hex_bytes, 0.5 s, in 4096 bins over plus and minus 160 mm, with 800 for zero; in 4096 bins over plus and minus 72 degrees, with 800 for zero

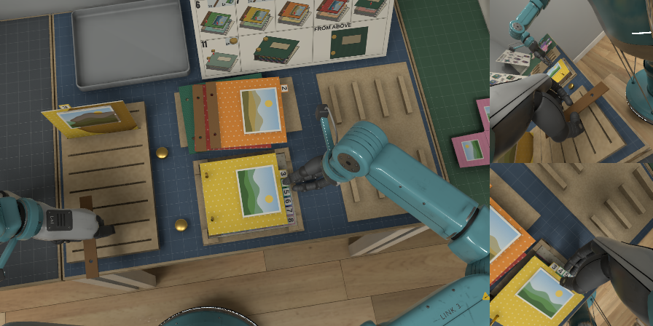R 98 929 250, -76 64 -12, 63 77 10, 15, tips 15 32 124, 22 62 126, 4 62 125. L -282 886 135, 0 100 0, -99 0 -16, 9, tips 17 -30 107, 18 -62 109, 6 -45 64. Base. Camera 979, 0 95 30, 100 0 0

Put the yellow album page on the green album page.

93887E76684D80B80AD9280080080080080080080080080071E4958107FA806801FFF800800800800800800800800800800800800
